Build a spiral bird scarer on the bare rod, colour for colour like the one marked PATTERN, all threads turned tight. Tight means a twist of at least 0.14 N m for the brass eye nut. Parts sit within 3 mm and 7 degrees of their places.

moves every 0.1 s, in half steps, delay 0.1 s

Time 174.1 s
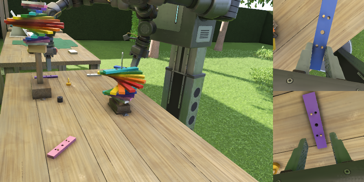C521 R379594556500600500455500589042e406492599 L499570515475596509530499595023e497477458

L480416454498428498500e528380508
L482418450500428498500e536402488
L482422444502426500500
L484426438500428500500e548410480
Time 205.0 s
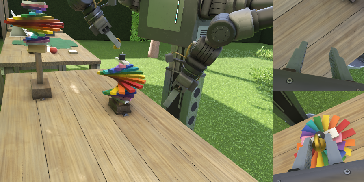C521 R484537470565574516524500403025e430463524 L533576427461591515536500593042e612488394

R512502504
R530506510
R536510510
R528512508
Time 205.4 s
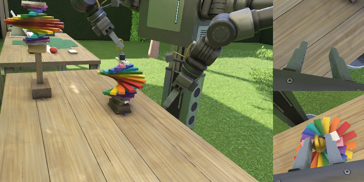C521 R489538471565574516524500403025e430464524 L533576427461591515536500593042e612488394

R512514504
R504512502
R500510500
R500508500
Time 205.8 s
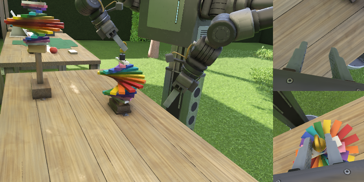C521 R490541472565574516524500403025e429466523 L533576427461591515536500593042e612488394

R500506500
R500504500
R500504500
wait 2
R500502498500520500500
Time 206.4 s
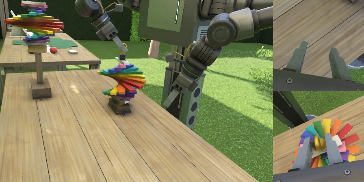C521 R490542472565574516524500403025e429467523 L533576427460591515536500593042e612488394

R500502498500540500500
R500502498500552500500
R498502498500554498500
R500502496500554498500
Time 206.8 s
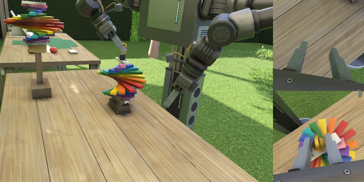C521 R490542471567575499498500400025e420473533 L533576427461591515536500593042e612488394

R500502496500554500500
R500502496500554500500
R500502496500552500500e480512536
R498502496500552500500
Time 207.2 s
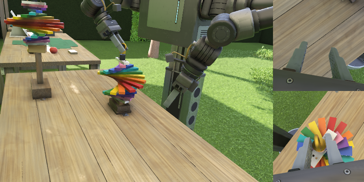C521 R490542470563574478466500406025e415477540 L533576427460591515536500593042e612488394

R498502496500552500500
R498502496500554500500
R498502498500554500500
R498502498500554500500
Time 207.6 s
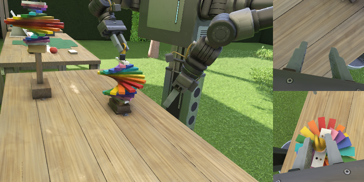C521 R490542470549574454432500427025e413478545 L533576427460591515536500593042e612488394

R498502498500550500513e514476478
R498502498502534500500
R500502500502516500500
R500500500500506500500
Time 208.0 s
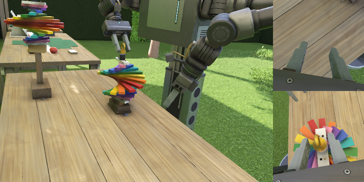C521 R489542469534574442414500449038e415474542 L533576427460591515536500593042e612488394

hold
hold
hold
R500500500
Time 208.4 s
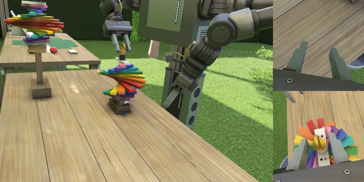C521 R489542469533574442413500451038e415474542 L533576427461591515536500593042e612488394

hold
hold
hold
hold
R502504504518484512500
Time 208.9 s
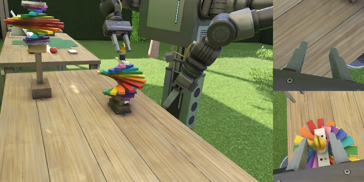C521 R489542469533574442413500451038e415474542 L533576427461591515536500593042e612488394

R502506506534468522500
R502504506540460530500
R500504508540460534500
R498504508538458538500
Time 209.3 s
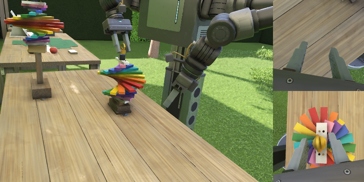C521 R489543471529591469427500431038e425461531 L533576427461591515536500593042e612488394

R494502508536458540500
R492502506532460542500
R492500504526460540500
R496500502516460528500e580462458
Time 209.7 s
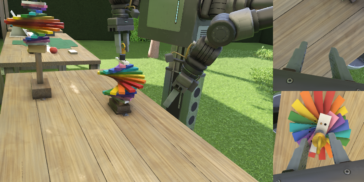C521 R488544472506600496450500413038e445450516 L533576427461591515536500593042e612488394

R500498500506460514500
R498498500502460506500
R498498498500460502477
R500500498500472500500
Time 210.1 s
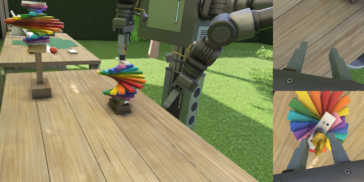C521 R488543471500600500476500403038e452446514 L533576427461591515536500593042e612488394

R502500498500486500500
hold
hold
hold
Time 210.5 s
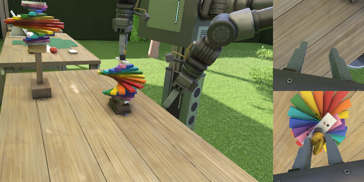C521 R488543471499600500482500402025e452446514 L533576427460591515536500593042e612488394

hold
hold
R502500500500546500500
R502500500500594500500
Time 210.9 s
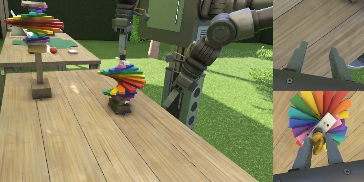C521 R488543471499600500480500402025e452446514 L533576427461591515536500593042e612488394

R500500500500622500500
R500500500498624500500
R500500500498624500500e488518498
R500500500500624500500
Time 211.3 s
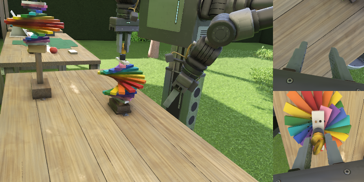C521 R488543471500600500410500457025e449451513 L533576427461591515536500593042e612488394

R500500500500624500500
R500500500500622500500
R500500500500622500500e502498500
R500500500500624500500
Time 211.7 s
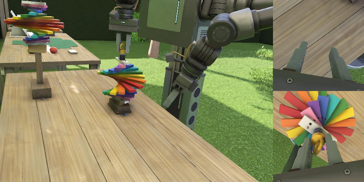C521 R488543471500600500408500539025e447454512 L533576427461591515536500593042e612488394

R500500500500624502500e500502498
R500500500500624502500e504496498
R500500500500624500500e506492500
R500500500500624500500
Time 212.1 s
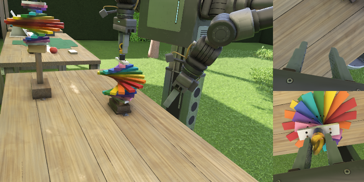C521 R488544471500600500469500595025e447453512 L533576427460591515536500593042e612488394

R500500500500624500500e502498500
R498500500500624500500e502496500
R500500502500624500500
R500500502500624500500e500498502
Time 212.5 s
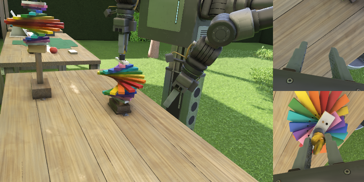C521 R488544471500600500552500586025e447454512 L533576427460591515536500593042e612488394

R498500500500624500500e502496502
R498500500500618500513
R500500502500578500500
R500500502500536500500
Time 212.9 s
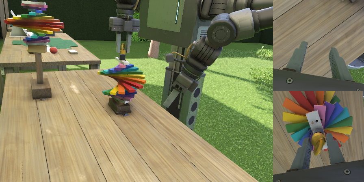C521 R488544471500600500596500527038e447455512 L533576427460591515536500593042e612488394

hold
hold
hold
R500500500
hold
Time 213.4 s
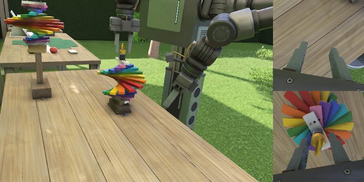C521 R488544471500600500597500523038e447455512 L533576427460591515536500593042e612488394

hold
R500500500500452500500e506488502
R500500500500406500500
R500500502500382500500
R500500502500378500500e512478504
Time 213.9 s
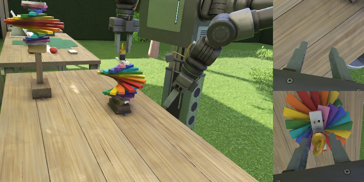C521 R488544471500600500573500568038e448452513 L533576427460591515536500593042e612488394

R500500500500378500500
R500498500500376500500
R500500500500378500500e514478504
R500500500500378500500
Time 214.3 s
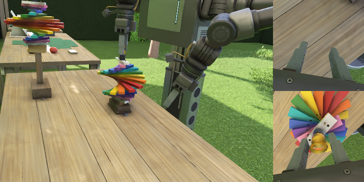C521 R488544471500600500498500600038e451448513 L533576427461591515536500593042e612488394

R500500502500378500500
R500498502500378500500e514478504
R500500502500376500500
R500500500500378500500
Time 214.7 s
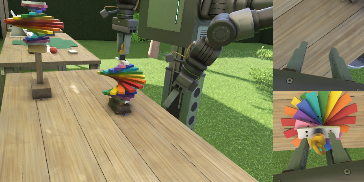C521 R488544471500600500423500564038e454444514 L533576427460591515536500593042e612488394

R500500500500378498500e518478504
R498498500500380500500
R500498500500380500500
R502500500500380500500
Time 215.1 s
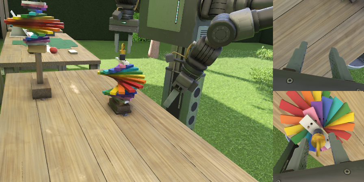C521 R488544471500600500401500485038e457439515 L533576427461591515536500593042e612488394

R500500500500378498500e520482504
R500500500500376498500
R498500502500376500500
R500500502500378500500
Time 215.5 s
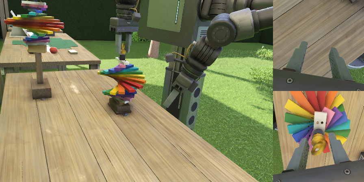C521 R488544471500600500445500416038e461436515 L533576427461591515536500593042e612488394

R500500500500378500500
R500500500500378498500e504494502
R500498500500378498500
R500500500500386500477
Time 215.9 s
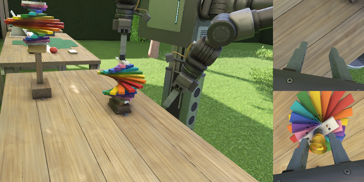C521 R488544471500600500527500404038e464434516 L533576427460591515536500593042e612488394

R498500502500422500500
R500500502500464500500
hold
hold
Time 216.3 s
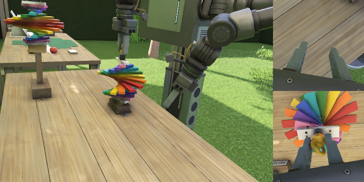C521 R488544471500600500558500419025e465433516 L533576427460591515536500593042e612488394

R500498500500500500500
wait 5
R500498502
hold
hold
R500498500500546500500
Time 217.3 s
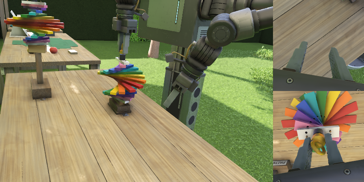C521 R488544471500600500558500419025e465433516 L533576427460591515536500593042e612488394

R500498500500594500500
R500498500500620500500
R500498502500622500500e478514500
R500498502500622500500
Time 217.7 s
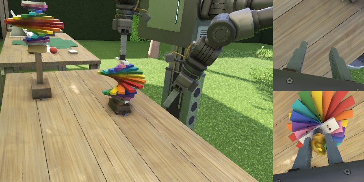C521 R488544471500600500490500400025e461436515 L533576427461591515536500593042e612488394

R500498502500622500500
R500498500500622500500
R500498500500622500500e484516498
R500498500500622500500
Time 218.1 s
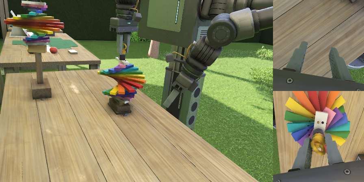C521 R488544471500600500419500441025e457440515 L533576427461591515536500593042e612488394

R500498500500624500500
R500498500500624500500
R500498500500624500500
R500498502500622500500e490516496
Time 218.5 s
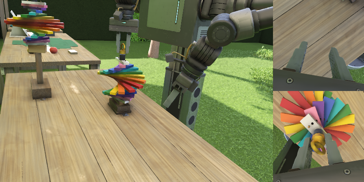C521 R488544471500600500401500512025e454443514 L533576427461591515536500593042e612488394

R502498502500622500500
R502498502500622500500
R500498500502622500500
R500498500502622500500e490516496
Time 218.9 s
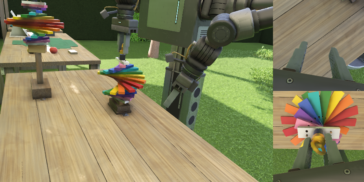C521 R488544471500600500451500587025e450449513 L533576427460591515536500593042e612488394

R500498502500624500500
R500498502500622500500
R500498502500622500500
R500498500502622500500e494516496
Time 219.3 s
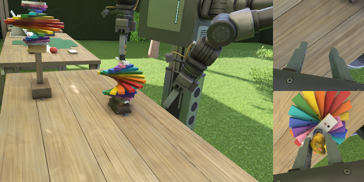C521 R488544471500600500533500594025e447453513 L533576427461591515536500593042e612488394

R500498500502624500500e498508498
R502498502500624500500e504494500
R502498502500614500513
R500498502500576500500
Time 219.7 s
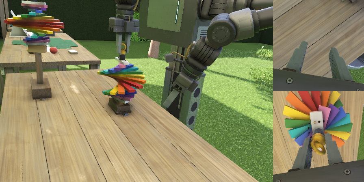C521 R488544471500600500592500538025e447453512 L533576427460591515536500593042e612488394

R500498500500536500500
hold
hold
hold
